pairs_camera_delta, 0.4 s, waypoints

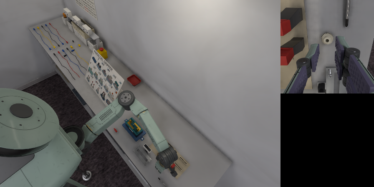R 123 439 955, -3 59 81, -76 51 -40, 26. Base. Camera 1094, 3 -59 -81

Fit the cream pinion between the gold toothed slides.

position x=-1 y=+26 z=+35 rotation rx=-0.2 ry=+0.1 rz=+0.0 | base forward=+0 left=+0 turn_left=+0.0
